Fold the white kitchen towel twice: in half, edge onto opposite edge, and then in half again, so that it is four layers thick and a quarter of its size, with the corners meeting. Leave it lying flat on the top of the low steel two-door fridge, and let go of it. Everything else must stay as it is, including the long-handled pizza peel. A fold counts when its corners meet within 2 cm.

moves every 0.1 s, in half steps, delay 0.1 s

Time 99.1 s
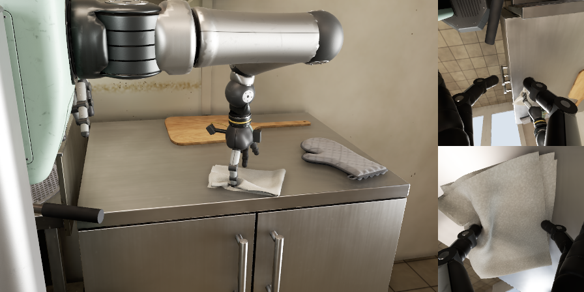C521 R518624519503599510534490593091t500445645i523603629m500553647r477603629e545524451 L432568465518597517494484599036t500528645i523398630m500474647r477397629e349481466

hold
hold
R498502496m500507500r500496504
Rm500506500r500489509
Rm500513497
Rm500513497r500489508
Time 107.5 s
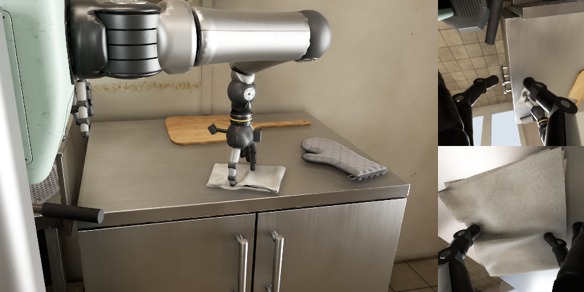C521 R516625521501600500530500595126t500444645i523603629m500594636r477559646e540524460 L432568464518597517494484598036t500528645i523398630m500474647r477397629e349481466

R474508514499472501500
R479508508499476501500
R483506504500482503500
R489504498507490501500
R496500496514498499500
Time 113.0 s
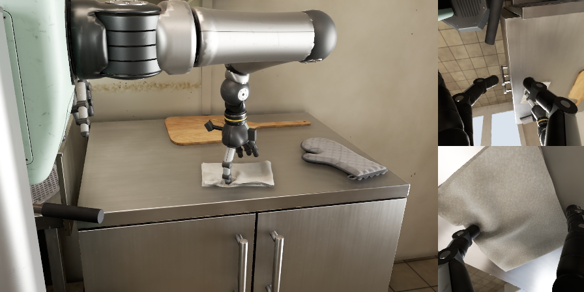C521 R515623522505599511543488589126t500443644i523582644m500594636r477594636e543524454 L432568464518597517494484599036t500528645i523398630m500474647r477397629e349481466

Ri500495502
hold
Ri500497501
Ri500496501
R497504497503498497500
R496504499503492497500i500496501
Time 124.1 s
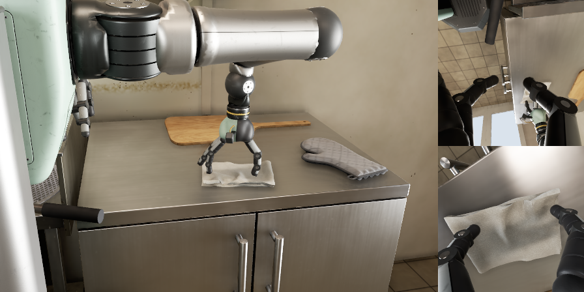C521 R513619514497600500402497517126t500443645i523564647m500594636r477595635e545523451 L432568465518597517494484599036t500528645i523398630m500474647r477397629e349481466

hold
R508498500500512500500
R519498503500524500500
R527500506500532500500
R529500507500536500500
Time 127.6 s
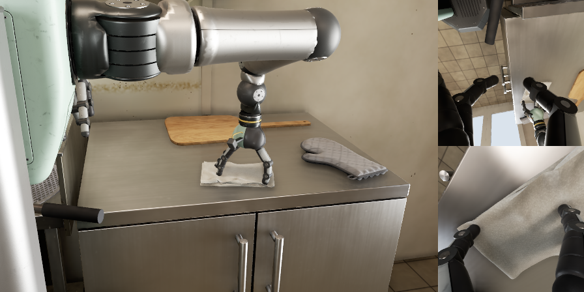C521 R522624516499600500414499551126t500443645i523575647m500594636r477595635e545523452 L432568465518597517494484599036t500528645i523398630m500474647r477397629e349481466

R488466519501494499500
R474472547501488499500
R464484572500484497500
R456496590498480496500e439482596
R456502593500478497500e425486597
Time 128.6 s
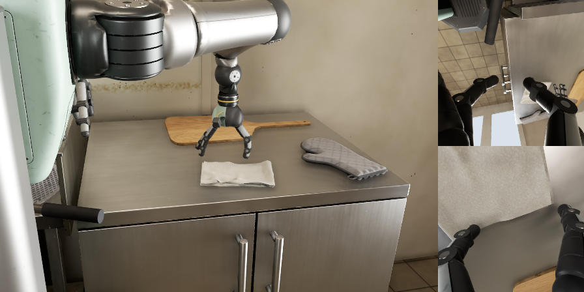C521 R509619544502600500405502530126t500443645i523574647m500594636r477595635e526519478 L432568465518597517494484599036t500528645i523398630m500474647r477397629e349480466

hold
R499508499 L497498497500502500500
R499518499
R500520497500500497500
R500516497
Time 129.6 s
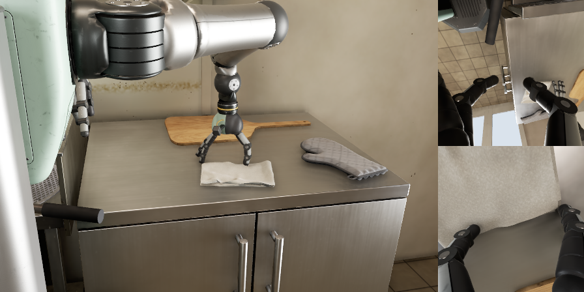C521 R510625544502600500405502530126t500443645i523575647m500594636r477595635e524522480 L432568464518597517495484599036t500528645i523398630m500474647r477397629e349480466

R500500497
hold
hold
R498500496500500500500
R500502497
R500502497500500500500
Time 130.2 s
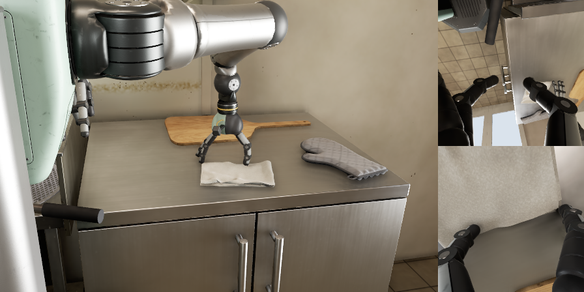C521 R510625544502600500405502530126t500443645i523575646m500594636r477595635e524522480 L432568465518597517494484599036t500528645i523398630m500474647r477397629e349481466

hold
hold
Rt500493501
hold
hold
Rt500493500
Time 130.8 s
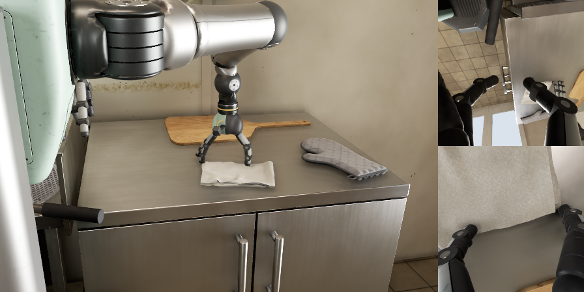C521 R510625545502600500405502530126t500437646i523575646m500594636r477595635e524522480 L432568465518597517494484599036t500528645i523398630m500474647r477397629e349481466

Rt500492500
Rt500493499
hold
hold
hold
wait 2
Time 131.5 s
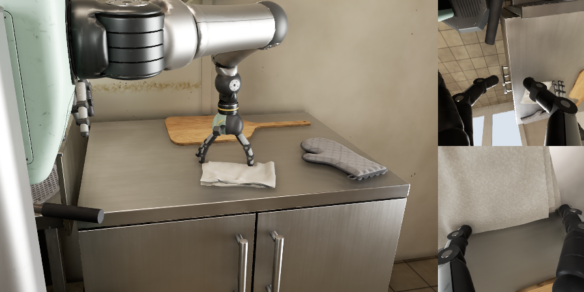C521 R510625544502600500405502530126t500429645i523575646m500594636r477595635e524522480 L432568465518597517495484599036t500528645i523398630m500474647r477397629e349481466

R498498496
hold
hold
R500500497500500497500
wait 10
Rt500498499
hold
hold
Rt500499499
hold
hold
Rt500501500
hold
hold
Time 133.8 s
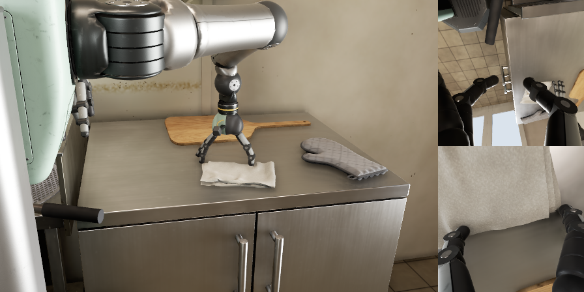C521 R510625544502600500405502530126t500429644i523576646m500594636r477595635e524522480 L432568465518597517494484599036t500528645i523398630m500474647r477397629e349481466

Rt500501500
Rt500501500
Rt500501500
R500492497t500502500
R498484496500502497500
R503476494501502496500t500502501
R511468491500500494500t500502501
R530474484
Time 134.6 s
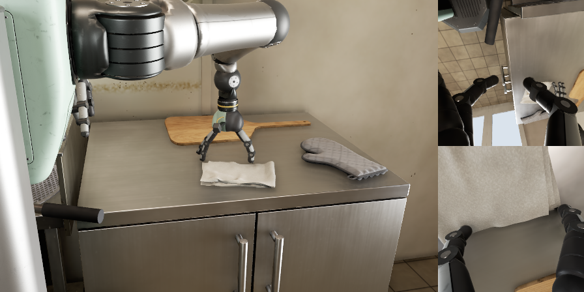C521 R511621544505600500405505531126t500431644i523574647m500594636r477595635e525520479 L432568465518597517495484599036t500528645i523398630m500474647r477397629e349481466

R548486476
R546504477t500501500
R522514488500500503500
R504516496t500501500
R497508497501500501500t500502500
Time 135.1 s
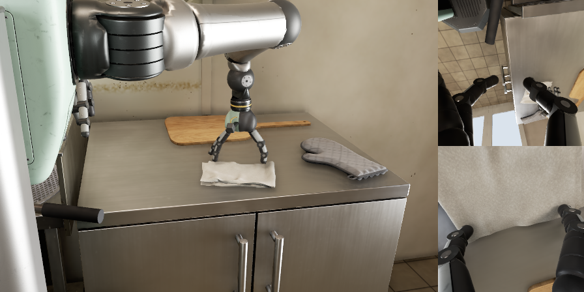C521 R519622540504600499405504531126t500433645i523574647m500594636r477595635e530521474 L432568465518597517495484599036t500528645i523398630m500474647r477397629e349481466

R496502499
Rt500502500
Rt500502500
Rt500503500
Rt500503500
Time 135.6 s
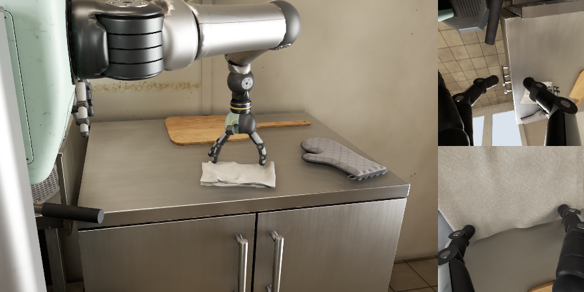C521 R519623540503600500405503531126t500436645i523574647m500594636r477595635e530521474 L432568465518597517495484599036t500528645i523398630m500474647r477397629e349481466

R496498496
R491498495
R490498493t500499500
R488498495
R490498496t500498500
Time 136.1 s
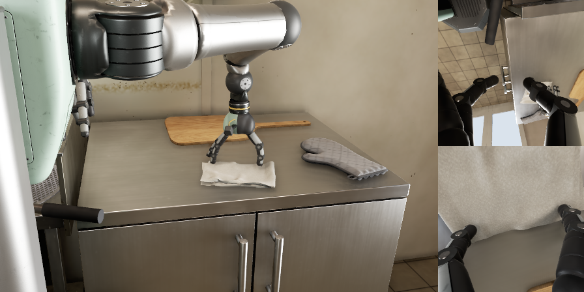C521 R517623540503600500405503531126t500437645i523574647m500594636r477595635e530521474 L432568465518597517494484599036t500528645i523398630m500474647r477397629e349481466

hold
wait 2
R500498497
R498500496
hold
R494498497
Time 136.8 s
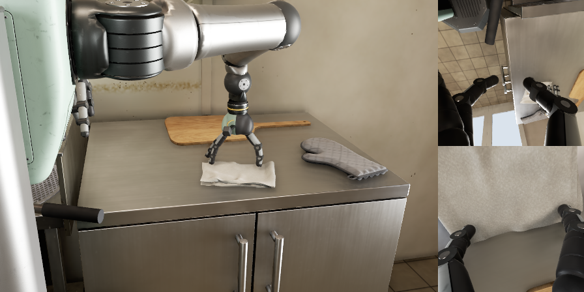C521 R517624540503600500405503531126t500436645i523574647m500594636r477595635e530521474 L432568465518597517494484599036t500528645i523398630m500474647r477397629e349481466

R493498496
R491498495
hold
hold
hold
R507496498
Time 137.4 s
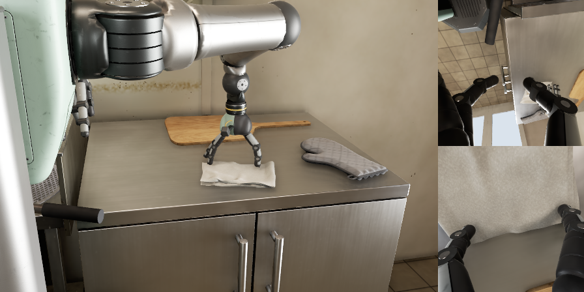C521 R516624539503600500405503531126t500436645i523574647m500594636r477595635e530521474 L432568465518597517494484599036t500528645i523398630m500474647r477397629e349481466

R516496501e496494504
R513498501
R503498500
R496500496
R493500496
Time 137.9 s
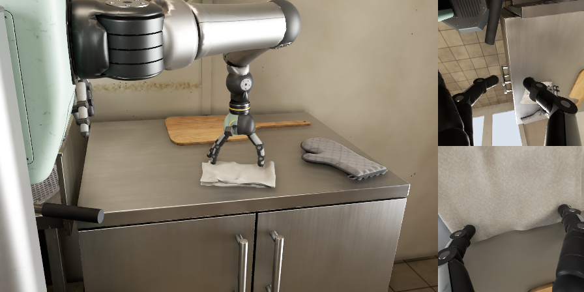C521 R518624540503600500405503531126t500436645i523574647m500594636r477595635e530521474 L432568465518597517494484599036t500528645i523398630m500474647r477397629e349481466

R491498495
R491498495
R493498496
R493498496
R491498495
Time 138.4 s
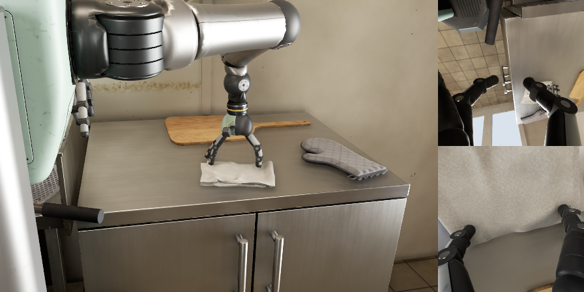C521 R516624539503600500405503531126t500436645i523574647m500594636r477595635e530521474 L432568465518597517495484599036t500528645i523398630m500474647r477397629e349481466

R491498495
hold
hold
hold
R499486499
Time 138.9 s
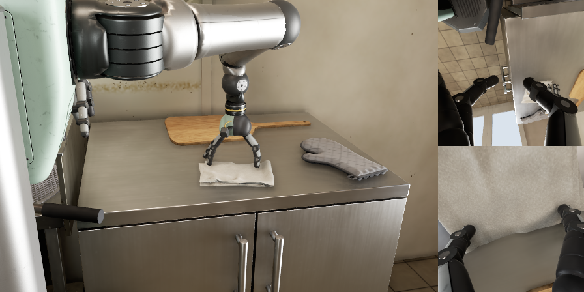C521 R515624539503600500405503531126t500436645i523574647m500594636r477595635e530521474 L432568465518597517494484599036t500528645i523398630m500474647r477397629e349481466

R498474496
R498466487
R497464476500498500500
R498474455499496501500
R497488438500494503500 L498498496
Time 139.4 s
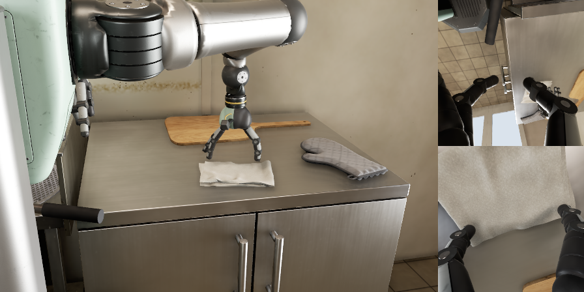C521 R515617534503600500404503529126t500436645i523574647m500594636r477595635e534519469 L432568465518597517495484599036t500528645i523398630m500474647r477397629e349481466

R500494432500494503500
R498494436500494503500
R498496449500496503500
R497496465500498503500
R498498482
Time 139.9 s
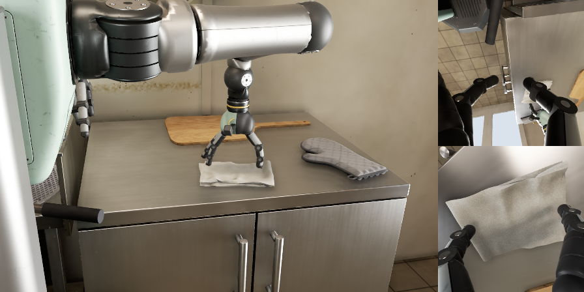C521 R515616520500600501403500525126t500436645i523574647m500594636r477595635e542521456 L432568464518597517495484599036t500528645i523398630m500474647r477397629e349481466

R498498493
hold
hold
R501498523499494499500
R504496549500486497500
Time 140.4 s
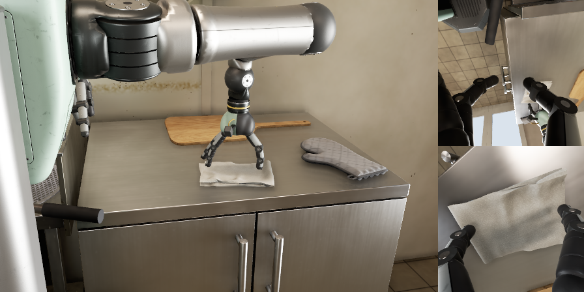C521 R515616521500600500403500523126t500436645i523574647m500594636r477595635e542520458 L432568464518597517494484599036t500528645i523398630m500474647r477397629e349481466

R503498573501480496500e456484566
R507500587501478496500
R509502594501478496500
R508508589501478496500
R506510570501480496500
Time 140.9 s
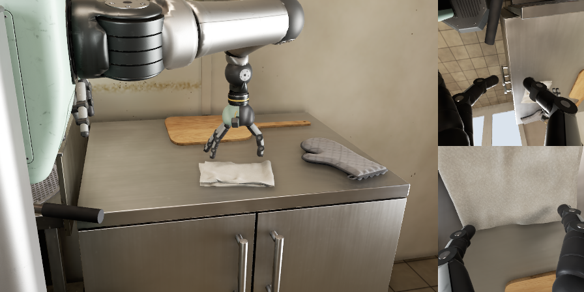C521 R517618544503600500400503504126t500436645i523574647m500594636r477595635e528518476 L432568465518597517494484599036t500528645i523398630m500474647r477397629e349480466

R504514549501486496500
R501518523
R499520504501498499500
R501520496
R500516497
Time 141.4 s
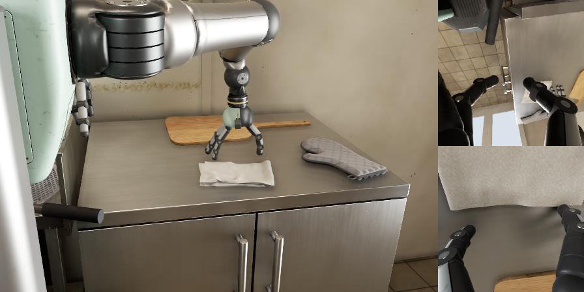C521 R518623551505600501400505497126t500436645i523574647m500594636r477595635e521521483 L432568464518597517494484599036t500528645i523398630m500474647r477397629e349480466

R499508499
R497500497
hold
hold
hold
hold
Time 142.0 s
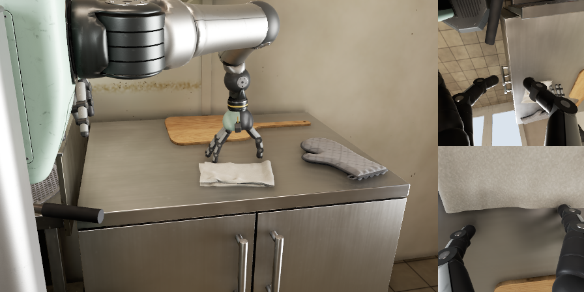C521 R518624551505600501400505497126t500436645i523574647m500594636r477595635e520522483 L432568465518597517494484599036t500528645i523398630m500474647r477397629e349480466

R496500496
R491500495
R490498496
R490498496
hold
hold
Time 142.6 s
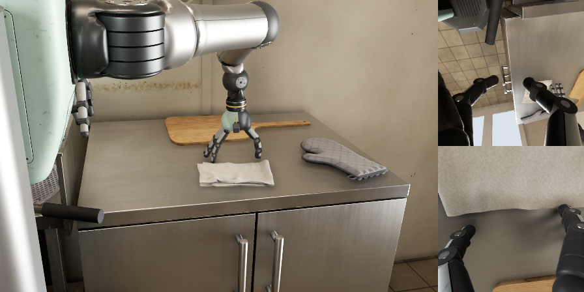C521 R516625551505600501400505497126t500436645i523574647m500594636r477595635e520522483 L432568465518597517495484599036t500528645i523398630m500474647r477397629e349480466

hold
R497488497
R496478496501502499500
R491472492501514499500
R485474484500526500500e506486497
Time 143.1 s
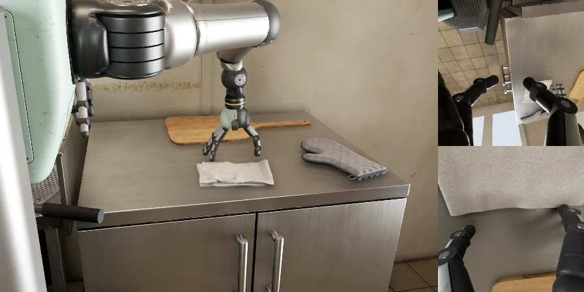C521 R516621551505600501400505501126t500436645i523574647m500594636r477595635e522521482 L432568465518597517495484599036t500528645i523398630m500474647r477397629e349480466

R482478478500532500500
R481482480501534501500
R481486480501536501500
R482490478500536500500
R481494477500536500500
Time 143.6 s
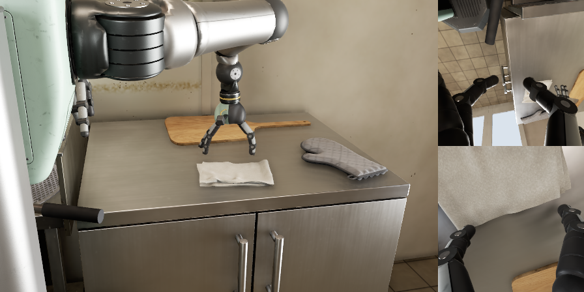C521 R511617546505600500406505533126t500436645i523574647m500594636r477595635e525519479 L432568465518597517495484599036t500528645i523398630m500474647r477397629e349480466

R481494477499536501500
R481494480499536501500
R481494480500536500500
R481496477500534500500
R481496477500534500500
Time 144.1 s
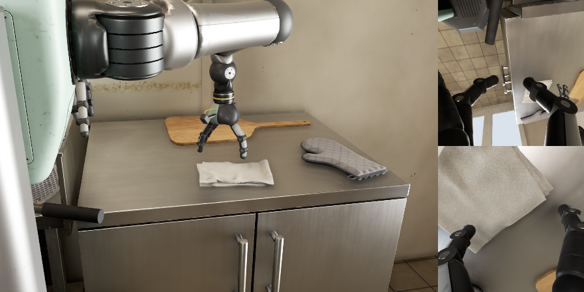C521 R506617540504600498422504563126t500436645i523574647m500594636r477595635e527520477 L432568465518597517494484599036t500528645i523398630m500474647r477397629e349481466

R481496480500536500500e500492500
R481496480500536500500e500488500
R481496480500536500500e501492499
R481498477500536500500
R482496478500534500500
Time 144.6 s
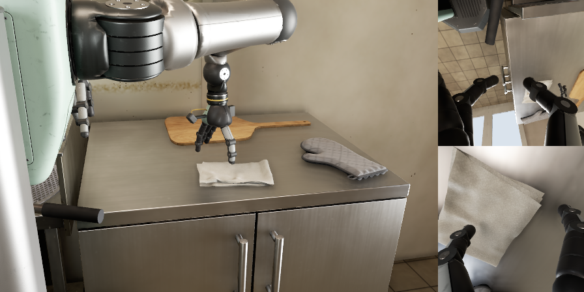C521 R501616535503600497448504585126t500436645i523574647m500594636r477595635e528519475 L432568465518597517495484599036t500528645i523398630m500474647r477397629e349481466

R482498478499534499500
R482502478499536499500
R479502478500536500500
R481502477500536500500e501494499
R482502478499534499500e496488504
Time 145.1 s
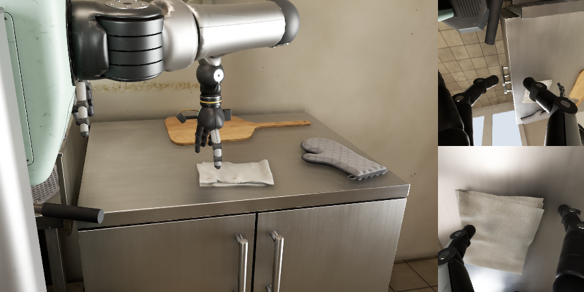C521 R496617530502600495479505598126t500436645i523574647m500594636r477595635e530519474 L432568465518597517494484599036t500528645i523398630m500474647r477397629e349481466

R481502480499534499500e496496504
R481504480499534499500e497504503
R485504481500530500500
R487502485500524500500
R492500490
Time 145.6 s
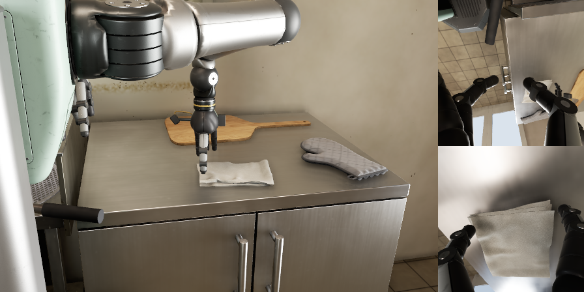C521 R492619525501600494508506600126t500436645i523574647m500594636r477595635e530519474 L432568465518597517494484599036t500528645i523398630m500474647r477397629e349480466

R496498496500504500500
hold
hold
Rt500504500i500501499
Rt500511502i500499499
Rt500511502
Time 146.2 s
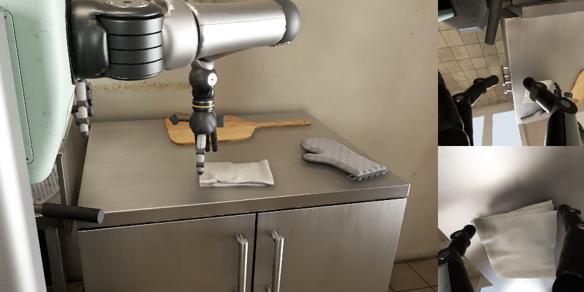C521 R492619525501600494510506599126t500439645i523574646m500594636r477595635e530519474 L432568465518597517494484599036t500528645i523398630m500474647r477397629e349480466

Rt500510502i500497500
Rt500508501i500496501
Rt500506500i500495501
Ri500495501
Rt500504499i500496500
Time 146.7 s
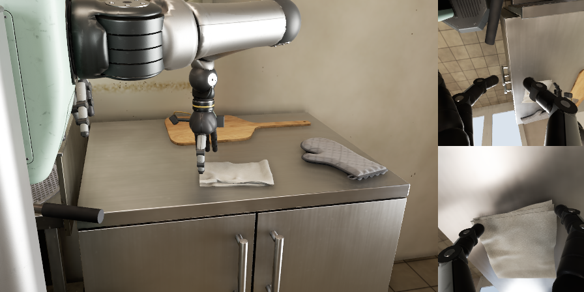C521 R492619525501600494510506599125t500451647i523567647m500594636r477595635e530519474 L432568465518597517494484599036t500528645i523398630m500474647r477397629e349480466

Rt500504499i500496500
Rt500504499i500496500
Rt500504499i500495500
Rt500504499i500495500
R499498499500498500500t500504499i500495500
R497500506500492500500t500504499i500495500
R495506512503488500500t500504499
R495512509503490500500t500504499
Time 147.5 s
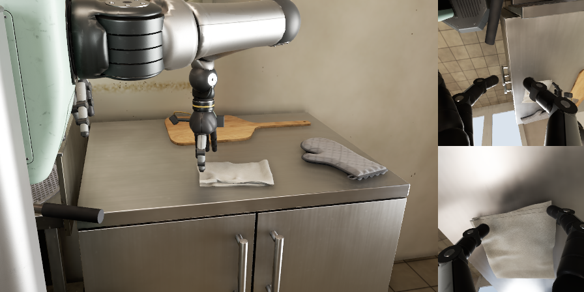C521 R492619526501600494506506600118t500459645i523558647m500594636r477595635e529520475 L432568464518597517495484599036t500528645i523398630m500474647r477397629e349480466

R499516501503496500500t500503499
R500518497t500502499
R501518496503500500500
R500514497504500501500
R498512496
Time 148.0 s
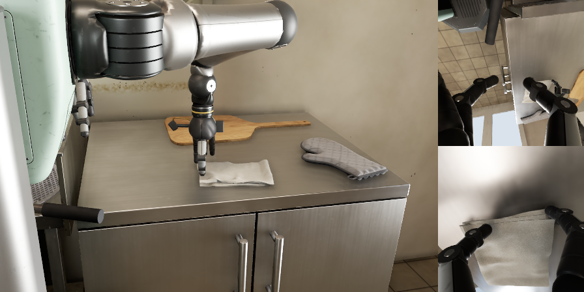C521 R492624527501600496502504600114t500462644i523557647m500594636r477595635e529522475 L432568465518597517494484599036t500528645i523398630m500474647r477397629e349480466

Rt500499500
hold
hold
R499504499500500500500
R498504496503500500500
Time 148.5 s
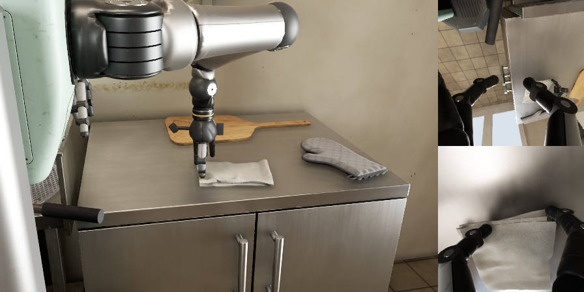C521 R491625527500600498503502600114t500462643i523557646m500594636r477595635e530522474 L432568464518597517494484599036t500528645i523398630m500474647r477397629e349481466

R498504496
hold
hold
Rt500495501
hold
hold
